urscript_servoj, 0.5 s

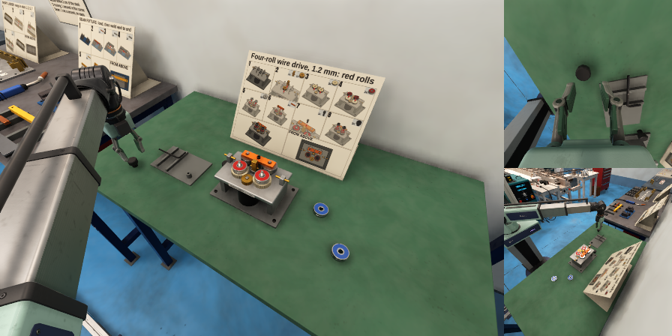R joints -48 91 181 181 0 -91 -32, 601 607 66, 0 -1 -100, 98 -18 0, 43. Torso joints 650. Base. Camera 343 -3 546, 58 37 -72, 52 -85 -2
servoj([-0.8346, 1.5879, 0.181, 0.181, -0.0018, -1.5942, -0.5596])
rq_move(141)
set_torso([0.650])
set_base([0.000, 0.000, 0.0000])

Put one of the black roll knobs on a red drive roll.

servoj([-0.8518, 1.5748, 0.184, 0.184, -0.0011, -1.5814, -0.6121])
